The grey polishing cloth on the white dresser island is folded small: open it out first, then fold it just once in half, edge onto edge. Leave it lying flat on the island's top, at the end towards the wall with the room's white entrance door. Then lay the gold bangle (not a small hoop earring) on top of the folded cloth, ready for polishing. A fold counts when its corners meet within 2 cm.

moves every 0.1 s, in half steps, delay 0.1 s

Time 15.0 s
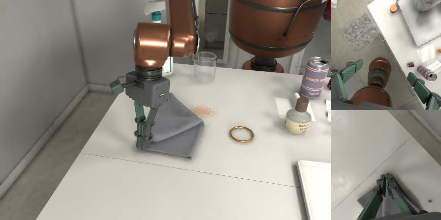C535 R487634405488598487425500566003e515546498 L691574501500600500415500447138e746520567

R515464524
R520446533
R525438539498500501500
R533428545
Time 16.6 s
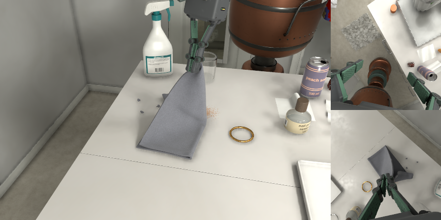C535 R527594441479595477426500568003e499521535 L691574501500600500415500447138e746520567

R607506551494502505500
R607524545494504505500
R605538537494504505500
R598556529494502505500
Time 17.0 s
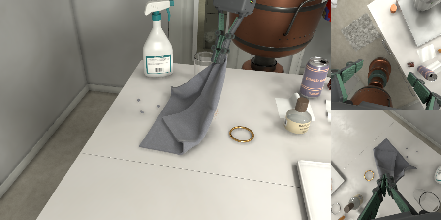C535 R543596448475593474427500569003e501522531 L691574501500600500415500447138e746520567

R593566520494502505500
R583580511495500504500
R575590502497500503500
R562600492498500501500
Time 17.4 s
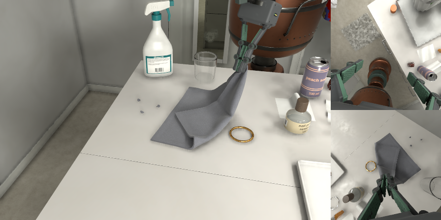C535 R558608451472591471428500570003e505528517 L691574501500600500415500447138e746520567

R551600486
R535588483
R523572483
R512554487
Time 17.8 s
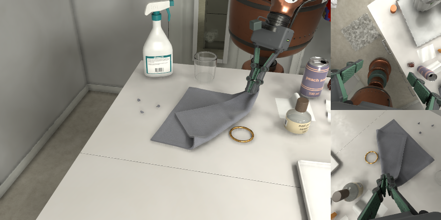C535 R567624449471591471428499570003e510538505 L691574501500600500415500447138e746520567

R508538491
R505522496
hold
hold
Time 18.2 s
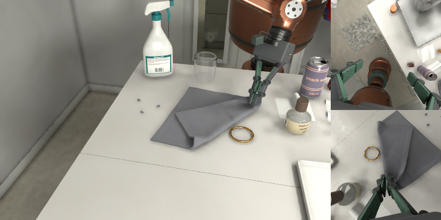C535 R568631447471591471428500570003e511540503 L691574501500600500415500447138e746520567

hold
R500496500500500500511
R501494502500500500525
R503492500
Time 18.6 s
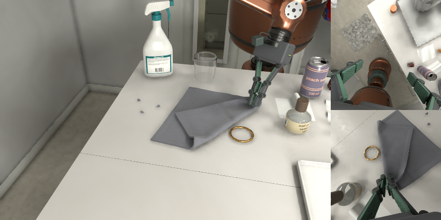C535 R568631447471591471428500570009e511540503 L691574501500600500415500447138e746520567

R501488502500500500522
R501460502
R497428500500500500508
R483414496502498499500
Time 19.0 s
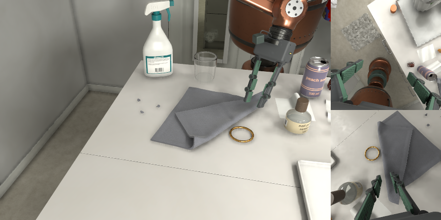C535 R569627447471591471428500569035e511538505 L691574501500600500415500447138e746520567

R459424493505496496500
R427456486509494495500
R400484478512490490500
R383506474515488490500
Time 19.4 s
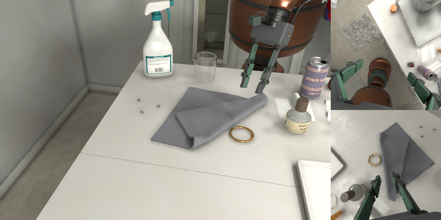C535 R558616445475593474426499567036e506530515 L691574501500600500415500447138e746520567

R376512472515486487500e473466567
R377512473514486488500e479478552
R377512473514486488500
R376512475514486488500
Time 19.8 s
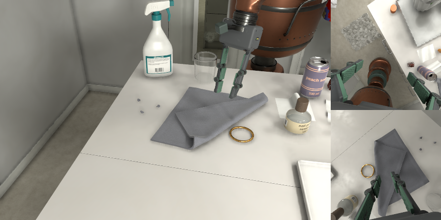C535 R537618440484597481420499560036e502525525 L691574501500600500415500447138e746520567

R374512473515486490500
R374512473515486490500
R383512474513486491500
R419508482509490492500
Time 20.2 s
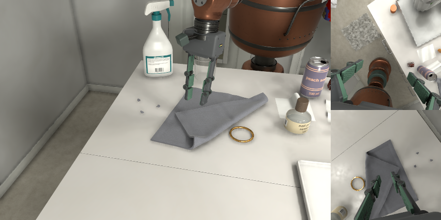C535 R518620436492599488416499554036e502525525 L691574501500600500415500447138e746520567

R459504493
hold
hold
hold
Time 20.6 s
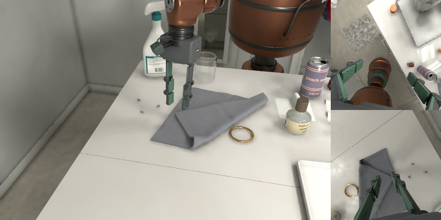C535 R510621434495599491414500552036e502526524 L691574501500600500415500447138e746520567

R499506508500516503497
R499514517500532503496
R500520524501544502500
R501524526500544500500
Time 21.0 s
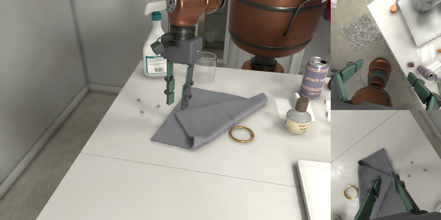C535 R510623436492599492423499563032e502525525 L691574501500600500415500447138e746520567

R500536521500534500500
R500550518500524500500
R501552510500512500500
R501546504
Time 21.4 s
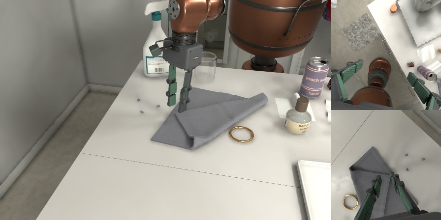C535 R510629439491599493434499575032e502526524 L691574501500600500415500447138e746520567

R501528502
R501512502500500500489
R503502497
R506500495500500500490
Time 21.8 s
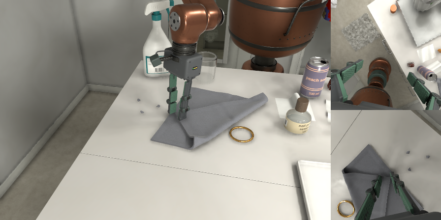C535 R510634440491599493435499576028e502527522 L691574501500600500415500447138e746520567

R508500491500500500490
R509500489500500500490
R509500489500500500492
R508500491500500500495
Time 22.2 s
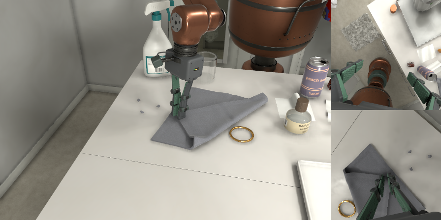C535 R511634438491599494435499576008e503528521 L691574501500600500415500447138e746520567

R506500495
hold
hold
hold
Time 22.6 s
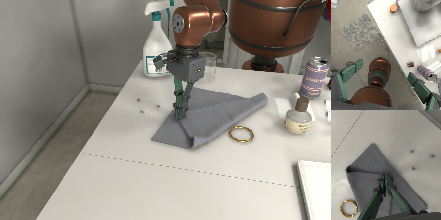C535 R512634437491599494435499576002e503528520 L691574501500600500415500447138e746520567

R500502500
R496504495
R487504485
R478502471
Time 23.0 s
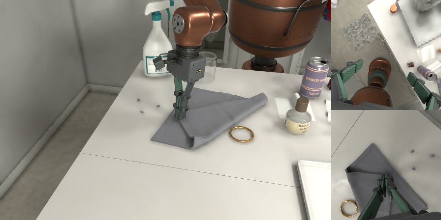C535 R512635436491599494435499576002e503529519 L691574501500600500415500447138e746520567

R472500464
R469500461
R471500459
R468500459498500501500
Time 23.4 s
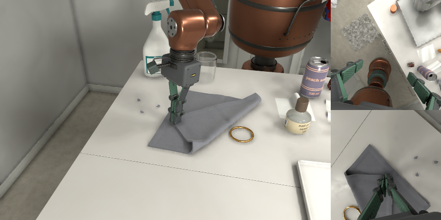C535 R506635430492599494435499576002e505532515 L691574501500600500415500447138e746520567

R471500459
R470496462498500501512
R478482477497500500500
R484466493496500498521
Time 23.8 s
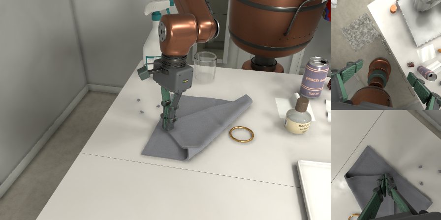C535 R501634423491599494435499576010e507535511 L691574501500600500415500447138e746520567

R489464509493500495500
R489472515492500494518
R489482518491500492500
R489486515492500494500
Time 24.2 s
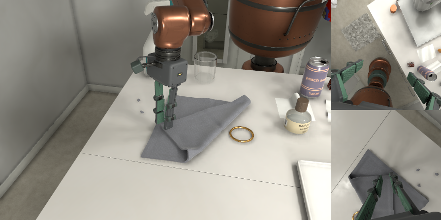C535 R499629425495599489435505576035e505531516 L691574501500600500415500447138e746520567

R493490511493500495500
hold
R500498503
hold
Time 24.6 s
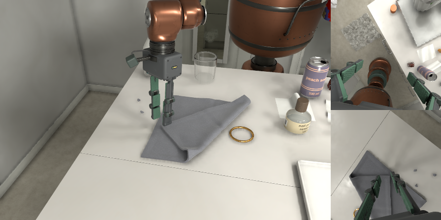C535 R499628426497599486435508576036e504529518 L691574501500600500415500447138e746520567

hold
hold
R503502500500488500500
R504508499502476499497
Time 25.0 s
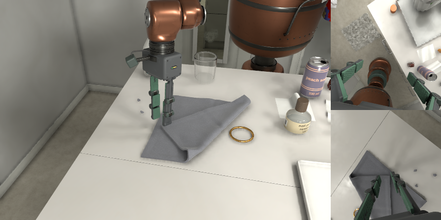C535 R498628426497599486435508576036e504529518 L691574501500600500415500447138e746520567

R506516500502470499500
R503520500502474499500
R503524500
R501524502
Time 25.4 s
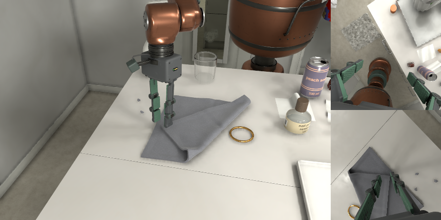C535 R499631426500599487424508565033e504531517 L691574501500600500415500447138e746520567

R501518502
R501510502500500500489
R503502497
R509500495500500500490
